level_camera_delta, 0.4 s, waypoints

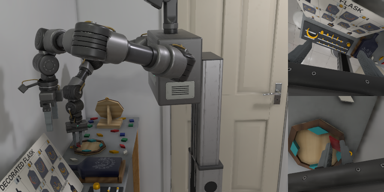R -382 757 1631, -1 100 0, -94 -1 -33, 20. L -338 419 1087, 0 100 0, -10 0 99, 110. Base. Camera 814, -1 29 96, 100 3 0

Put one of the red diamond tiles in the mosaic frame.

R499512500500500500495 L500500500 B500500500
